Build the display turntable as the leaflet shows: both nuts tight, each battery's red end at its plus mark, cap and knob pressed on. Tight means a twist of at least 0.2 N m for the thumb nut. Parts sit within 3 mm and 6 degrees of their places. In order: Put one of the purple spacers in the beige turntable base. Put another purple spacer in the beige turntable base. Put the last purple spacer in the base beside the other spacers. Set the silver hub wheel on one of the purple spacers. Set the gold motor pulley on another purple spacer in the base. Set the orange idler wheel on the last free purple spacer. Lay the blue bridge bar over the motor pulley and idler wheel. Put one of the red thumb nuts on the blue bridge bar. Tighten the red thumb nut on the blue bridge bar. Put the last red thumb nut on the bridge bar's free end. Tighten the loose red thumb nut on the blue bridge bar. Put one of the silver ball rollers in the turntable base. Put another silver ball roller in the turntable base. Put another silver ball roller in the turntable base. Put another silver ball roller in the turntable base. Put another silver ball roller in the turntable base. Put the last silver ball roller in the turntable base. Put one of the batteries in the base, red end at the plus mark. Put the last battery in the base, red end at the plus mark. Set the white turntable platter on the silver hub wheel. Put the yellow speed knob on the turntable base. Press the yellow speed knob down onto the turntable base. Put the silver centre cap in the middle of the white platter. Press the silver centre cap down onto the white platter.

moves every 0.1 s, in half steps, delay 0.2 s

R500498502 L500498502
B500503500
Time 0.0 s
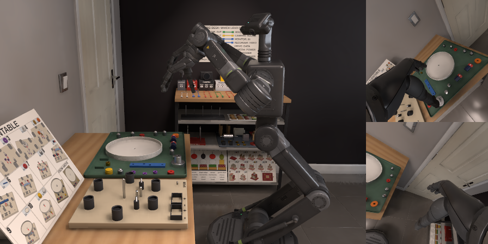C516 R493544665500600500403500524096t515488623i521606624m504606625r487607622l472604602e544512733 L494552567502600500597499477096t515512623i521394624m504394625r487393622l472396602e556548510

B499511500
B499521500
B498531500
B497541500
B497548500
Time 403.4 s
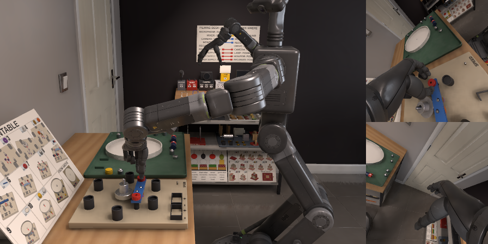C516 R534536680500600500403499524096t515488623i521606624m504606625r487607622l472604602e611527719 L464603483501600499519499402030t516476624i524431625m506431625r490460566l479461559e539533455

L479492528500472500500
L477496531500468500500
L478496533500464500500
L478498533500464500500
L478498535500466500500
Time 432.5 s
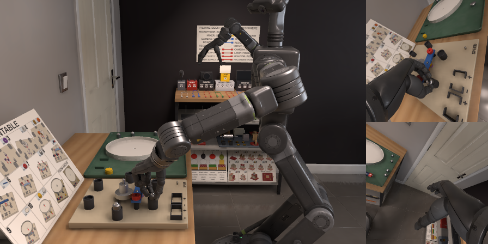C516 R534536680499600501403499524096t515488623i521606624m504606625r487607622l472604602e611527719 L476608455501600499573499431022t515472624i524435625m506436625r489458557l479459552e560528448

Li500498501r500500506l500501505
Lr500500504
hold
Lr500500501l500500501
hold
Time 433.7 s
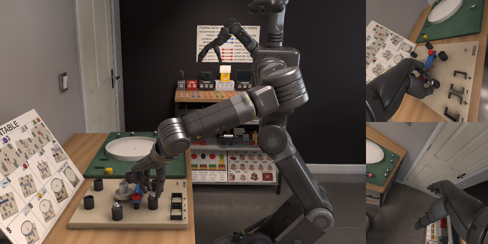C516 R534536680499600500403499524096t515488623i521606624m504606625r487607622l472604602e610528719 L476604455501600499573499431029t515476625i524431626m507431626r490460566l479461560e562529448

L500480567500494500500e516500499
Re500500500 L502486587500492500500
L503488601500490500500e510498498
L501488606500490500500
L501494606500488500500
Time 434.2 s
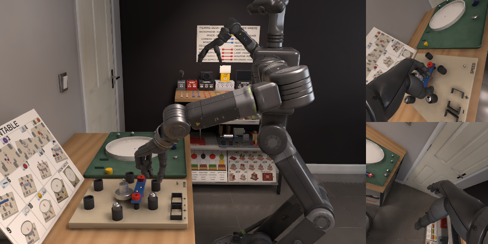C516 R534536680499600501403499524096t515488623i521606624m504606625r487607622l472604602e611527719 L477599473501600499577499436029t515476625i524431626m507431626r490460566l479461560e566527447

L499498602502486500500
L497498602502484500500
L497496604500484500500
L493498605500484500500
L491500605500484500500
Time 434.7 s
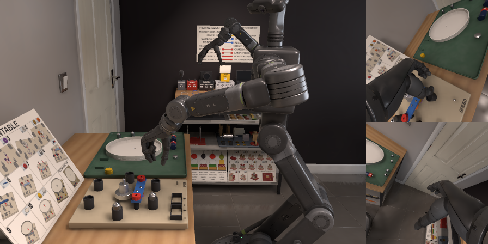C516 R534536680499600501403499524096t515488623i521606624m504606625r487607622l472604602e611527719 L477598499501600499584499446029t515476625i524431626m507431626r490460566l479461560e560527448

L493500603500484500500
L497498602502484500500
L497498606502484500500
L497500606500484500500e408524540
L495500605500484500500
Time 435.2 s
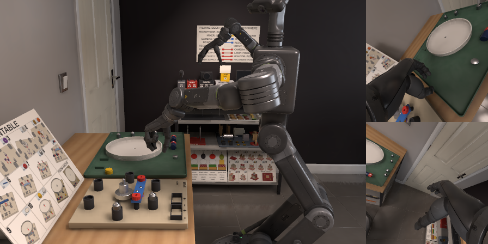C516 R534536680499600501403499524096t515488623i521606624m504606625r487607622l472604602e611527719 L476598527501600500591499458029t515476625i524431626m507431626r490460566l479461560e542533453

L493496605500484500500
L495500603500484500500
L496502600500484500500
L499502602500484500500
L501502602500486500500
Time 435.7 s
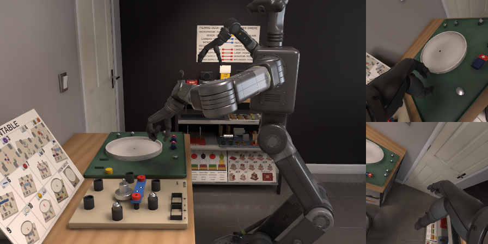C516 R534536680500600500403499524096t515488623i521606624m504606625r487607622l472604602e611527719 L475598554501600500596499471029t515475625i524431626m507431626r490460566l479461560e517540470

L503504601500486500500e428524603
L503506603500484500500
L499504602500484500500
L496504600500484500500
L498510600500484500500e467516618
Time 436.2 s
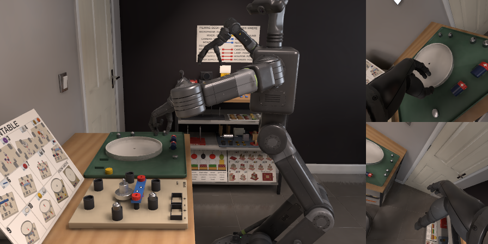C516 R534536681500600500403499524096t515488623i521606624m504606625r487607622l472604602e610528719 L475599581502600500599498485029t515475625i524431626m507431626r490460566l479461560e499548497

L501514602500482502500
L501512602500482502500
L502510599500482500500
L502510597500482500500e503510615
L504512597502482502500
